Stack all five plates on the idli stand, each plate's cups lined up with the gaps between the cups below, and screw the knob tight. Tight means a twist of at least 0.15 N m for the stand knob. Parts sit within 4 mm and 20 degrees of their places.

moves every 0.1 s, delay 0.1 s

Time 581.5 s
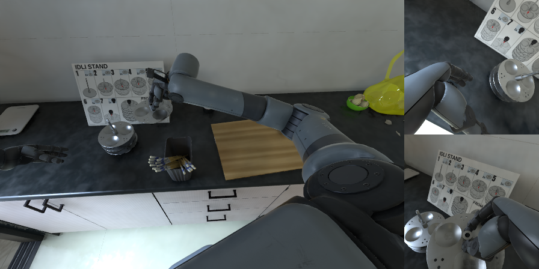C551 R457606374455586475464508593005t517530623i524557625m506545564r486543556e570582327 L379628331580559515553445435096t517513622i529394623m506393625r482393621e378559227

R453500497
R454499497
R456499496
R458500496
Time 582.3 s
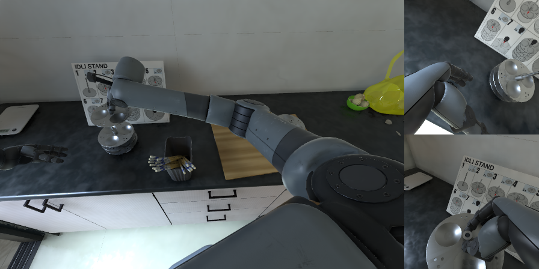C551 R419607370456586475463508593004t517530623i524557625m506545564r486543556e534581329 L379628331580559515553445435096t517513622i529394623m506393625r482393621e378559227

R483512499
R490508500
hold
hold
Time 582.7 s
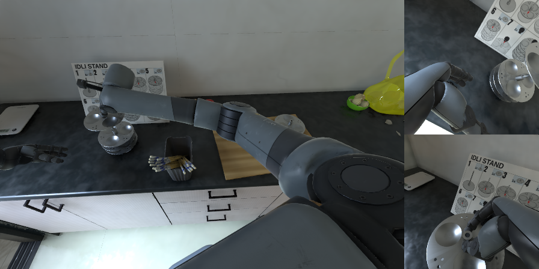C551 R412611370456586475463508593004t517530623i524557625m506545564r486543556e525580327 L379628331580559515552445435096t517513622i529394623m506393625r482393621e378559227

R501500500
hold
R501501500
R501502501501500500500
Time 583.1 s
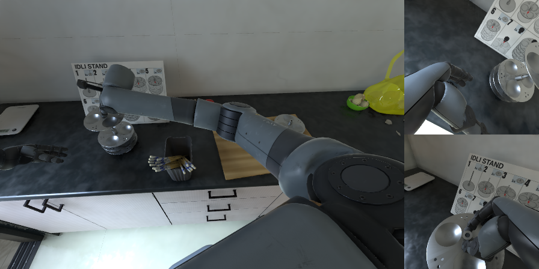C551 R412611370455586475463508593004t517530623i524557625m506545564r486543556e525581327 L379627331580559515552445435096t517513622i529394623m506393625r482393621e378559227

R501503501502500500500
R502504501e503500501
R502504501501500501500
R501504502
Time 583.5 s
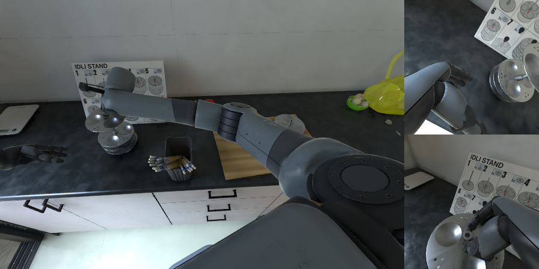C551 R413613371455586477463506593004t517530623i524557625m506545564r486543556e526581327 L379628331580559515552445435096t517513622i529394623m506393625r482393621e378559227

R500505501
R500505500
R500505499
R500505499
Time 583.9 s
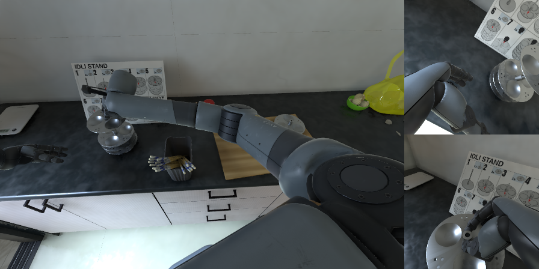C551 R413615371455586477463505593004t517530623i524557625m506545564r486543556e526582327 L379627331580559515552445435096t517513622i529394623m506393625r482393621e378559227

R500505500
R500505500
R500505499
R500506499500499500500
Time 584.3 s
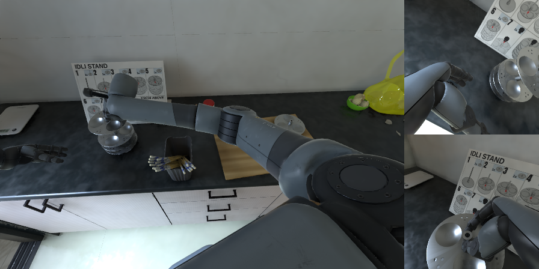C551 R412618371455586477463505593005t517530623i524557625m506545564r486543556e526583326 L379627331580559515552445435096t517513622i529394623m506393625r482393621e378559227

R500506500
R500505500500499500500
R501505500500499500500
R501506500500498500500
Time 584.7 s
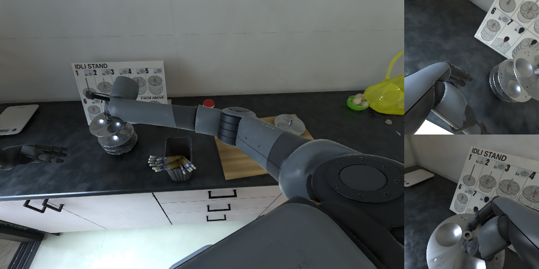C551 R412620371455586476462505592005t517530623i524557625m506545564r486543556e526584326 L379627331580559515552445435096t517513622i529394623m506393625r482393621e378559227

R500505500
R500505500500499500500
R500505500500499500500
R500505500500499500500
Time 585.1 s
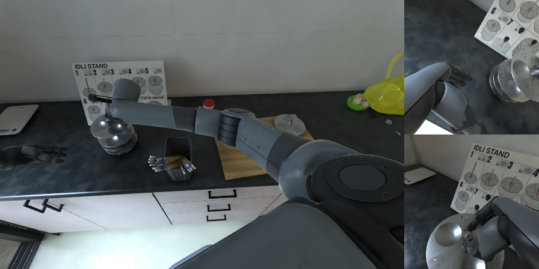C551 R413623371456586475460506591005t517530623i524557625m506545564r486543556e526584325 L379627331580559515552445435096t517513622i529394623m506393625r482393621e378559227

R500504500500499500500
R500505500500499500500
R500505500500498500500
R500505500
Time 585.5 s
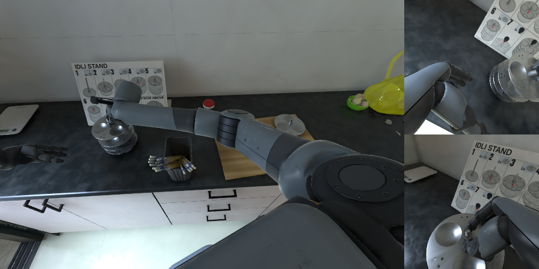C551 R412625371456586475458506591005t517530623i524557625m506545564r486543556e525585325 L379627331580559515552445435096t517513622i529394623m506393625r482393621e378559227

R500504500500499500500
R500505500500499500500
R500505500
R500505500500499500500t501510498
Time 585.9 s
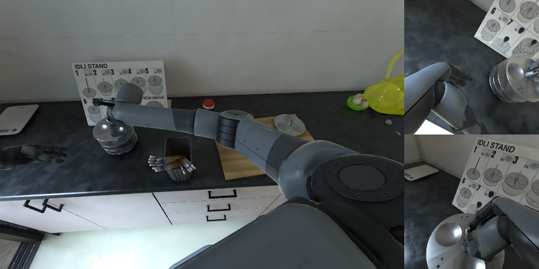C551 R412628371457586474457506590005t517530623i524557625m506545564r486543556e525585324 L379627331580559515552445435096t517513622i529394623m506393625r482393621e378559227

R500505500
R500505500
R501505500
R501505500
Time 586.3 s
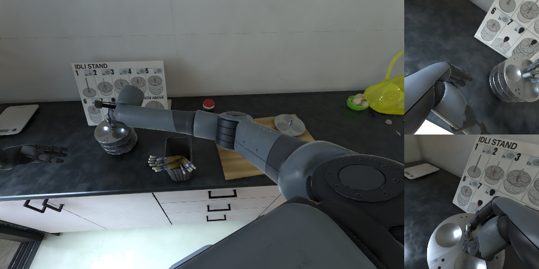C551 R412630371457586473456506590005t516530624i524557625m506545564r486543556e524586324 L379627331580559515552445435096t517513622i529394623m506393625r482393621e378559227

R501505500t503511497
R500504500
R500499500
R500499500
